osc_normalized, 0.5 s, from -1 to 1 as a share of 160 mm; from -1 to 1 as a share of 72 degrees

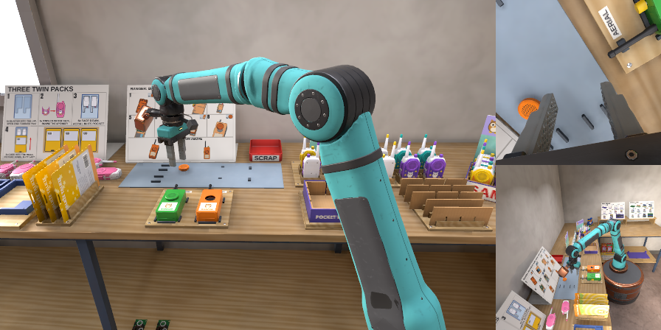R -105 791 86, 0 0 -100, -82 -58 1, 47. Base. Camera -413 -143 523, 47 77 -43, 85 -53 -2

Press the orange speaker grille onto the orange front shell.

[0.221, 0.406, -0.182, 0.002, -0.003, 0.157, 0.12, 0.000, 0.000, 0.000]
